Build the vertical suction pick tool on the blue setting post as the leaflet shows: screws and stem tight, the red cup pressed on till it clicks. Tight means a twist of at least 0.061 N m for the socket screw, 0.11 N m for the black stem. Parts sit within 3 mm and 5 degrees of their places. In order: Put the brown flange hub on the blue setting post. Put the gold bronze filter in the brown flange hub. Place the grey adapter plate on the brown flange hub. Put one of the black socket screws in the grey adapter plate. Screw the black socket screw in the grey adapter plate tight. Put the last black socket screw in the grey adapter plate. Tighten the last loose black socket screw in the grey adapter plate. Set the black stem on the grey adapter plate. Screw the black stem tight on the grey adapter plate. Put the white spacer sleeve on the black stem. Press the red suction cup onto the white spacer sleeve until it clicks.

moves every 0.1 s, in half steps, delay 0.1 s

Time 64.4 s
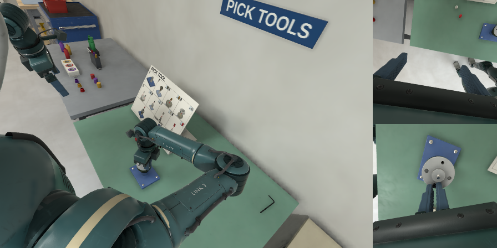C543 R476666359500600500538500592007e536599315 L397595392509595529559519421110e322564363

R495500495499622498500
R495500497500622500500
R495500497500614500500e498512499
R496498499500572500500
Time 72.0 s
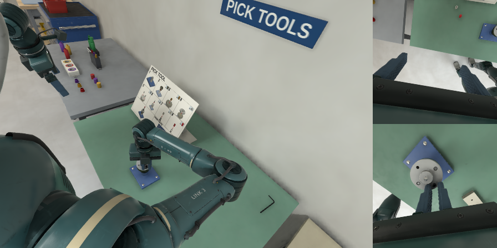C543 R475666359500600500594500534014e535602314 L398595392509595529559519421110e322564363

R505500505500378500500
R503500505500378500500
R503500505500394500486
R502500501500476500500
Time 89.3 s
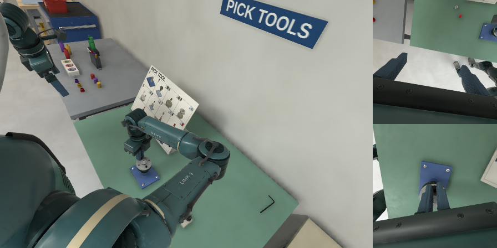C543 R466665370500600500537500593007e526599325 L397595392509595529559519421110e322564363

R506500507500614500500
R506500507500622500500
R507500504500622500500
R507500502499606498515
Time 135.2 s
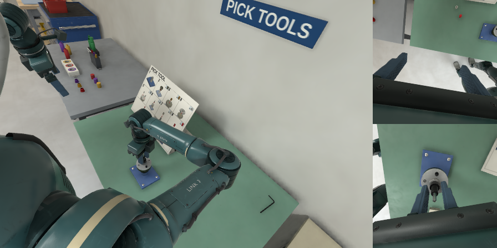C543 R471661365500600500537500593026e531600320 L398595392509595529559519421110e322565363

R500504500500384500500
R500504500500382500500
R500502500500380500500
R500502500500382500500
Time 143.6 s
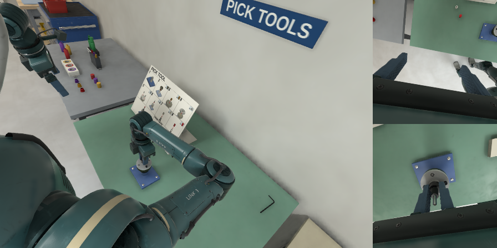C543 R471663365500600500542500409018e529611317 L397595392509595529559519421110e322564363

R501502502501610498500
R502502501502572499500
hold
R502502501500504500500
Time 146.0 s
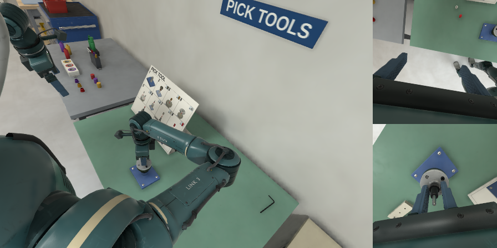C543 R471664365501600500462500593025e531598321 L398595392509595529559519421110e322565363

R500498500500382500500
R499500498500380500500
R500500500500382500500
R500500500500384500500
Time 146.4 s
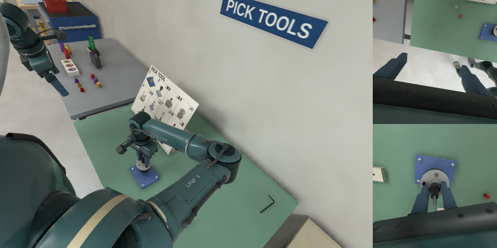C543 R471664365500600501409500541025e531595321 L398595392509595529559519421110e322565363

R500500500500380500500
R500500500500396500474
R500500500500480500500
R500500500500566500500
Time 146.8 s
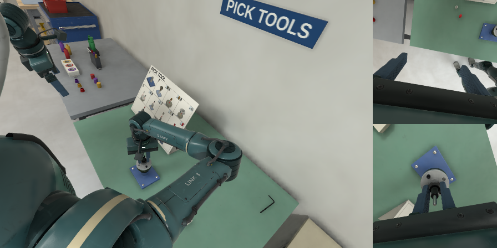C543 R471664365500600501404501473020e531593322 L398595392509595529559519421110e322565363

R500500500498610501500e498506501
R500500500498620501500
R500500500500620500500
R500500500500618500500
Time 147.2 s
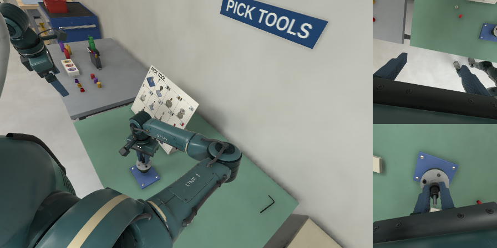C543 R471664365500600500410500544020e531594321 L398595392509595529559519421110e322565363

R500500500500620500500
R500500500500616500500
R500500500500618500500
R500500500500618500500
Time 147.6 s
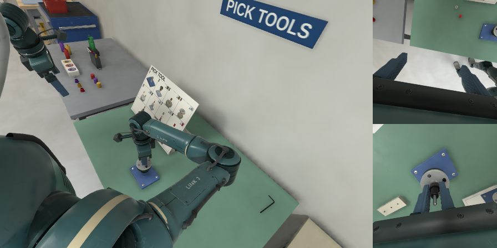C543 R471664365501600500487500599020e531598320 L398595392509595529559519421110e322565363

R500500500500618500500
R500500500500618500500
R500502500500618500500
R501502502502618499500
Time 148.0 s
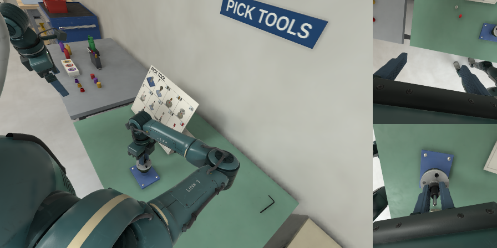C543 R471664365500600500567500574020e531602320 L398595392509595529559519421110e322565363

R501502502502618499500
R501502502500620500500
R501502502500620500500
R501502502502618499500
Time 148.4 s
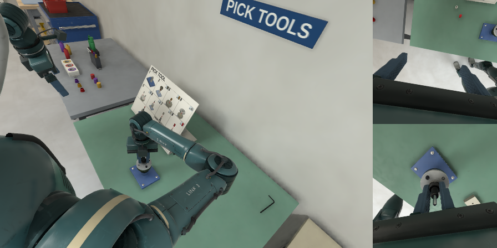C543 R471664365500600500600500496020e530606318 L397595392509595529559519421110e322565363

R501502502502618499500
R501502502500620500500
R501502502500620500500
R501502502500618500500
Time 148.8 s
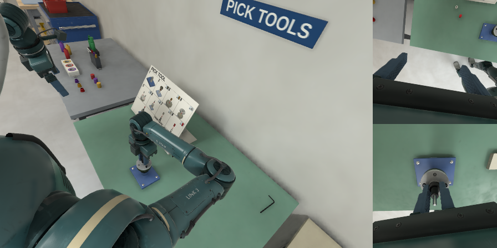C543 R471664365500600500561500421020e529611317 L397595392509595529559519421110e322565363

R502502501499618498500
R502502501499612498500
R502502501502570499500
hold
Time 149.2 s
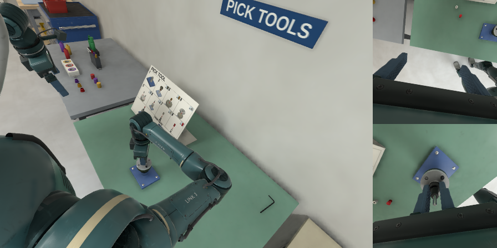C543 R470664365500600501492501400020e528615316 L397595392509595529559519421110e322565363

R502502501499504498500
R502502501499500498500
R502502501500492500515
R502502501502450499506
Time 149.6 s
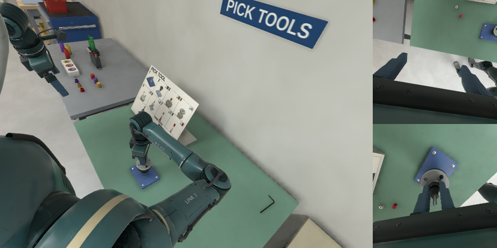C543 R470664365500600500492500400020e528615316 L397595392509595529559519421110e322565363

R502502501502406499500
R498500501500384500500
R498498499500382500500
R498500499500382500500
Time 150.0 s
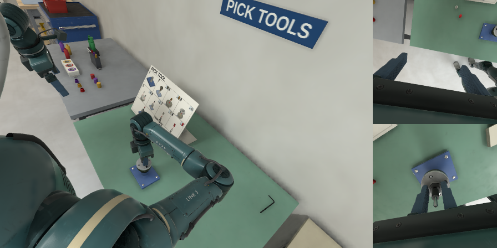C543 R471664365500600500555500416026e529612317 L398595392509595529559519421110e322565363

R500500500502382499500
R500500500500382500500e506472507
R500500500500382500500
R500498500500382500500
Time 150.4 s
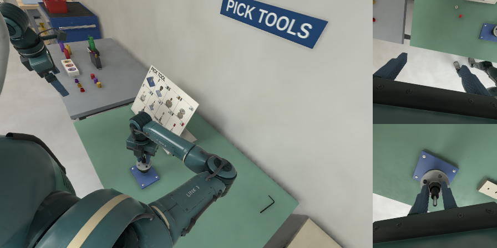C543 R471664365500600500599500487026e530607318 L398595392509595529559519421110e322564363

R500500500500380500500
R500500500500380500500
R500500500500380500500
R500498500501382502500
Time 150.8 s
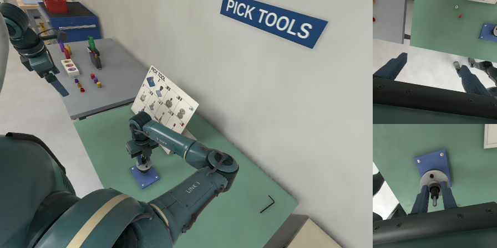C543 R471664365501600501565499576026e531602320 L398595392509595529559519421110e322564363

R500500500500382500500
R500500500500382500500
R500500500500382500500
R500500500500384500500
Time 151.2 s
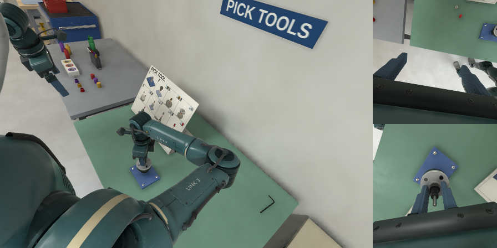C543 R471664365500600501484499599026e531599320 L397595392509595529559519421110e322564363

R500500500500382500500
R500500500500380500500
R500500500500380500500
R500500500500382500500
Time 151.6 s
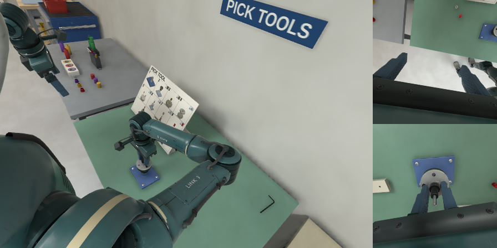C543 R471664365500600501414500550026e531596321 L398595392509595529559519421110e322564363

R500500500500384500500e498480507
R500500500500380500500
R498500501500396500474
R500500500500478500500
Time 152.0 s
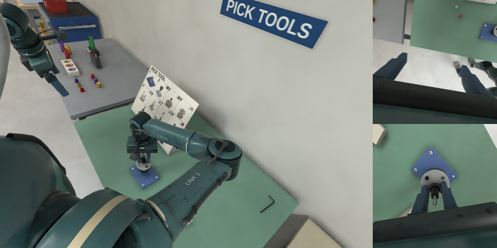C543 R471664365500600501402500479025e531593322 L397595392509595529559519421110e322565363

R500500500500566500500
R500500500500610500500
R500500500498620501500
R500500500498618501500
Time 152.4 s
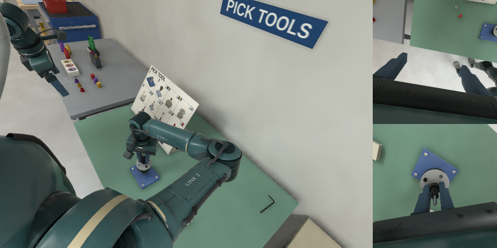C543 R471664365500600501403500524019e531594322 L398595392509595529559519421110e322565363

R500500500500618500500
R500500500500618500500
R500500500500618500500
R498500501500618500500
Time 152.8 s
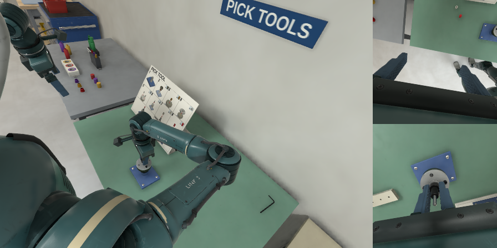C543 R471664365501600500465500594019e531598321 L398595392509595529559519421110e322565363

R498500501500620500500
R498500501501618502500
R498500501501620502500
R498500501500618500500
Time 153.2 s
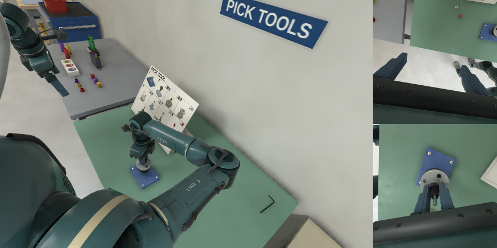C543 R471664365500600500549500587019e531601320 L398595392509595529559519421110e322565363

R499500502500618500500
R499500502502618499500
R501500502502618499500
R501500502502620499500
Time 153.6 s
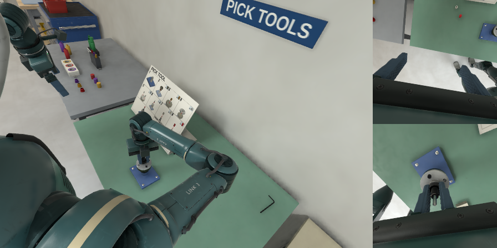C543 R471664364500600500598500517019e530605319 L398595392509595529559519421110e322565363

R501500502502618499500
R501500502502618499500
R501500502500618500500
R501500502500618500500
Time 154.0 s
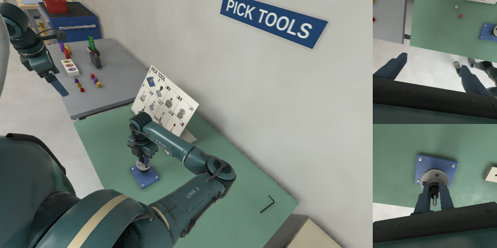C543 R470664365500600500577500436019e530609317 L397595392509595529559519421110e322565363

R501500502502620499500
R502500501501618498500
R502500501500610500500
R502500501500574500500
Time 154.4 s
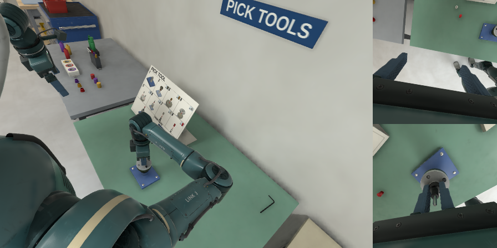C543 R471664365500600501504501400020e528614316 L398595392509595529559519421110e322565363

R501500502500530500500
hold
hold
R498500501500500500514 L512520507499498498460
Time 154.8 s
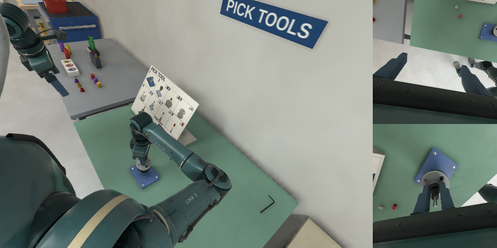C543 R471664365500600500491500400020e528615316 L398595392509595529559519421110e322565363

R498498501500500500508 L527542518499498496460
R498480501 L545568527498496494460
R500456500 L556586533500494494460
R502426499 L564598537500494492460e542522534
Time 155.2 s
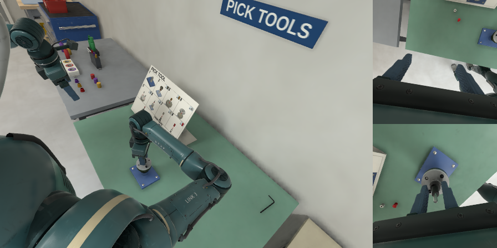C543 R471660365500600500491500400028e528613317 L406608397511595529562516423083e327568368

R510406499502502499512 L569602540499494490460
R538404496508510500500e537442490 L569602540499494490460
R568414492514520498500e559432466 L569604540500494492465
R589422491520526497500e566440445 L570604539500494492500
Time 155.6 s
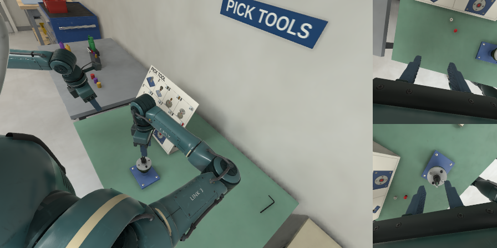C543 R478640364501600506483507402040e535602315 L420630406516595528566511426047e339575376

R597428491520528497500 L570604539499494490500
R599432490520528497500 L569602540499492490500
R597434491520528497500 L567602540501492489500
R593436492520526497500 L569602540501494489500
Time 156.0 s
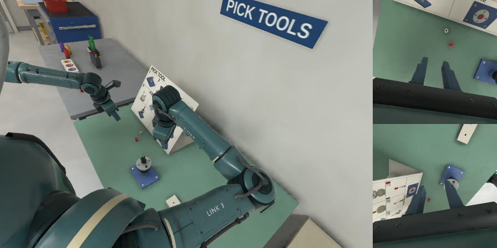C543 R497627363505598520466520408040e545595304 L433649413519594528570507429030e349583380

R583442492518524497500 L569602540500494492500
R564456493514518498500 L567598540500494492500
R545470496508512498500 L560590538502494491500
R520484499504506499500 L545568527502494493500
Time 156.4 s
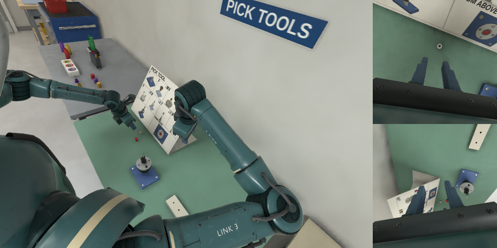C543 R513616361510595530453531418040e552590291 L447671422524593528573502432030e365596382

R506494500 L532546518501496496500
L516520512
L505506505
hold
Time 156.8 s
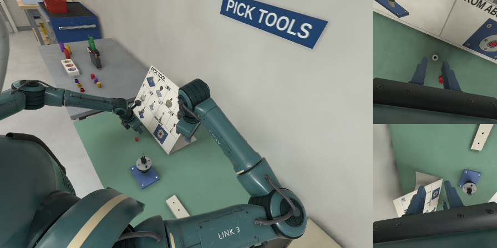C543 R515614361511594531451532419040e552589289 L453679425525592529575500434030e374603381

L500500500499500498500
Le501494502
hold
hold
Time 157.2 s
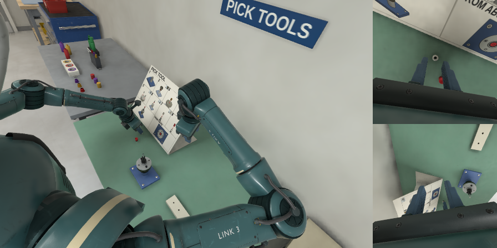C543 R514614361511594531451532419040e552589289 L453679425526592529575500434030e374602381

L508510506
L513522511
L513528511
L509524510
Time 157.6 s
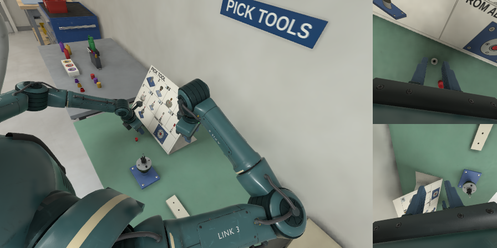C543 R515614361511594531451532419040e552589289 L455683427526592529575500434030e378605380

L503514505
hold
hold
L498500501500500500470
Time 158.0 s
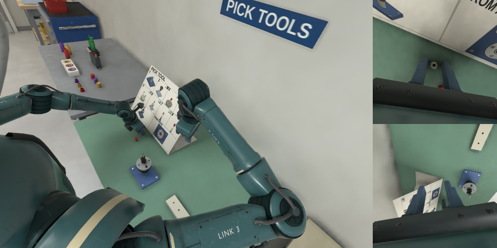C543 R514614361511594531451532419040e552589289 L456685428526592529575500434030e380606379

hold
L501500502
hold
hold
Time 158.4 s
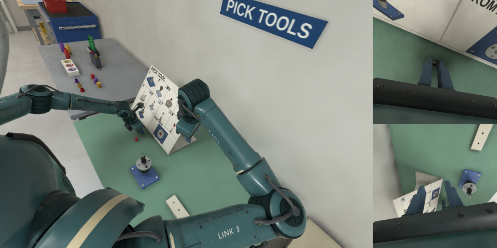C543 R514614361511594531451532419040e552589289 L456685428526592529575500434012e380606379

hold
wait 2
L499478498
L500454494
L506434469500504500500
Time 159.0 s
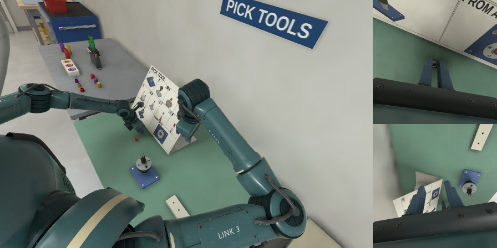C543 R514614361511594531451532419040e552589289 L456680427526592529575500434012e378604380

L511426439501510502500
L516420419501514502500
L518418410498514501500e480450510
L518420406498514501500
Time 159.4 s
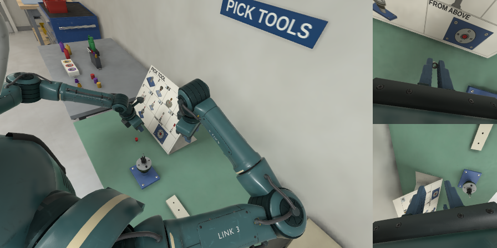C543 R514614361511594531451532419040e552590289 L459663412528592527569500428012e372594383

L518422406498514501500
L518420406498516501500
L518422406498516501500
L519428400500516500500
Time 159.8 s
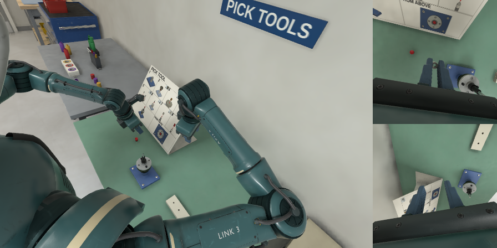C543 R514614361511594531451532419040e552590289 L462646392531592524560500420012e371586383

L520442397500516500500
L520478397498516501500
L519512402498516501500e539500498
L514526422500512500500
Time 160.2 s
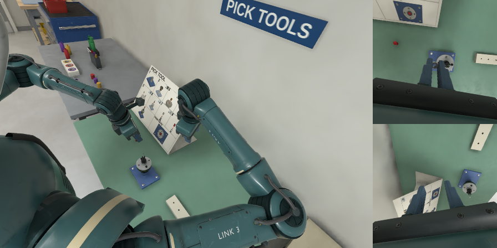C543 R514614361511594531451532419040e552590289 L467641370533592520551500414012e378582383

L509520450500508500500
L504512476
L502504491
hold
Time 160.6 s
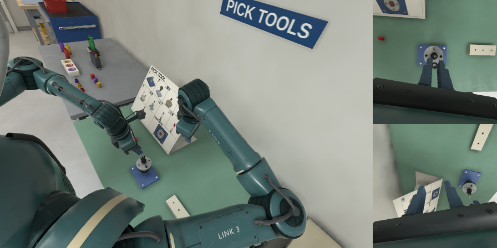C543 R514614361511594531451532419040e552590289 L468644363534592519548500412012e381584383

hold
L515506509499500498500
L524512514
L520514511
L510514506
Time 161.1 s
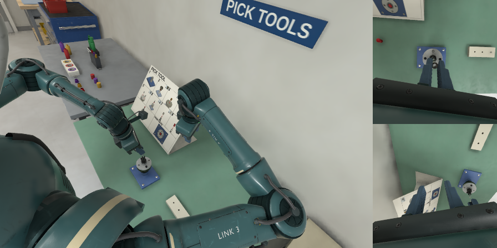C543 R514614361511594531451532419040e552590289 L471645365535592518548499412012e383585383

L502518501
L500520500
L500524500
L500524500
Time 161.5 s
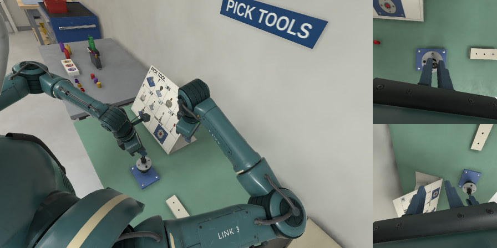C543 R514614361511594531451532419040e552590289 L472649365535592518548499412012e384587382

L500516500
hold
hold
L500500500
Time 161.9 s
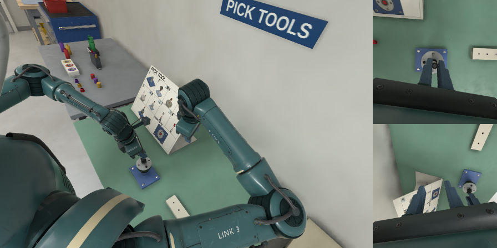C543 R514614361511594531451532419040e552590289 L472652365535592518548499412012e384589382

L500500500500500500514
L500500500500500500513
hold
hold
L500496500
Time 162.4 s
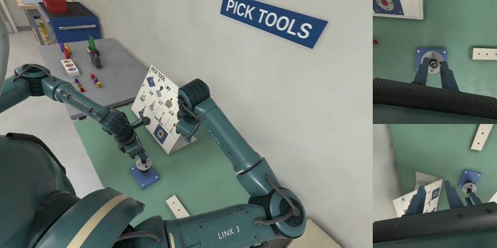C543 R514614361511594531451532419040e552590289 L472652365535592518548500412025e384589382

L500478500
L497460505500498500506
L486454533498494501500
L471466563499488502500
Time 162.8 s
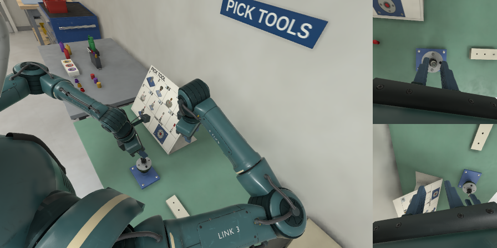C543 R515614361511594531451532419040e552590289 L471646366535592519549499413031e382585383

L462504584499482502500
L460542591499480502500
L460570589499480502500
L461578585499482502500
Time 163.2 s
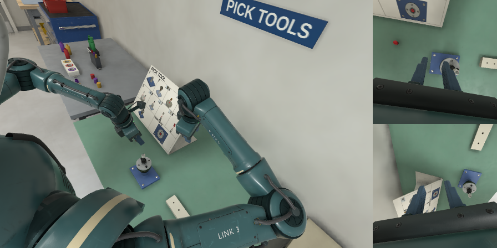C543 R514614361511594531451532419040e552590289 L463649384531593522560499420031e373588383

L462582583499484502500
L462582583499482502500
L465578578501484502500
L468570573501484502500
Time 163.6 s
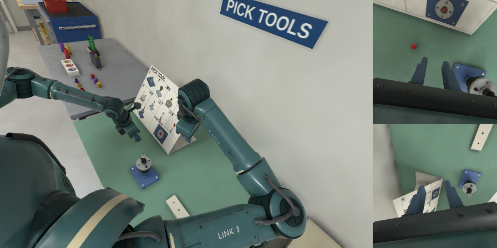C543 R514614361511594531451532419040e552590289 L455667402526594524570499428031e369596382

L477552554501488502500
L484536533500492500500
L492518517e502502499
hold
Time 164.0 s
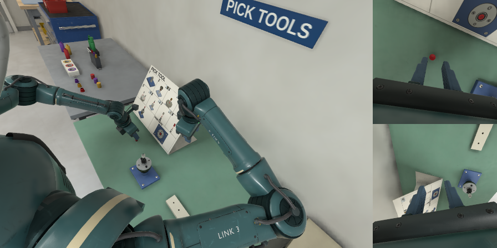C543 R515614361511594531451532419040e552589289 L450677412523594525575500434031e369600381

hold
hold
L500500500
hold
L502508501
